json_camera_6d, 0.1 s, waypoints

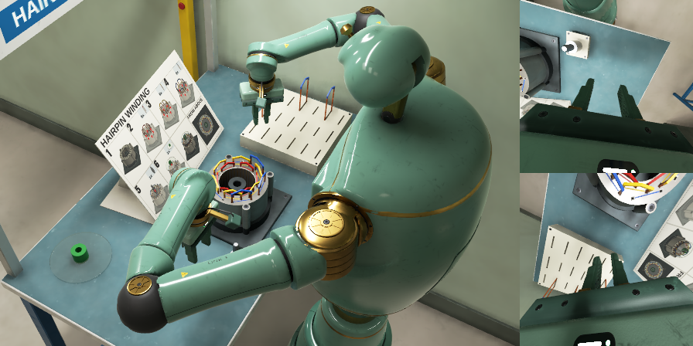R 3 -150 1666, -2 67 74, -98 14 -15, 18. L -135 169 1341, -1 67 74, -49 65 -59, 44. Base. Camera 1334, 2 -67 -74
{"right": {"position": [0.003, -0.150, 1.666], "rotation": [0.202, 0.731, -0.652, -0.979, 0.140, -0.147], "gripper": 0.018}, "left": {"position": [-0.135, 0.169, 1.341], "rotation": [0.873, 0.368, -0.320, -0.488, 0.646, -0.587], "gripper": 0.044}, "base": [0.000, 0.000, 0.000]}

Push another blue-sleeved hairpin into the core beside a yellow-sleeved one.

{"right": {"position": [0.010, -0.198, 1.712], "rotation": [-0.091, 0.741, -0.666, -0.996, -0.077, 0.050], "gripper": 0.018}, "left": {"position": [-0.135, 0.168, 1.340], "rotation": [0.873, 0.373, -0.315, -0.488, 0.643, -0.590], "gripper": 0.044}, "base": [0.000, 0.000, 0.000]}
